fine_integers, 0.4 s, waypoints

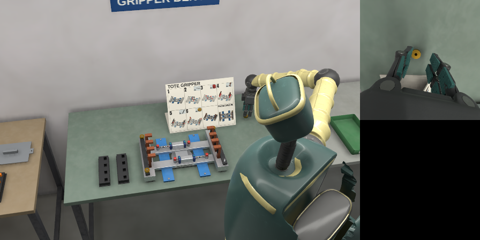R 662 -741 63, -1 0 -100, -67 74 0, 44. Base. Camera -256 759 1568, 52 -51 -68, -69 -72 2
66239,-74080,6276,11268,-29239,2,4378,0,0,0

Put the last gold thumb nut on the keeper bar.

67009,-74995,5319,12024,-28951,84,4378,0,1,0
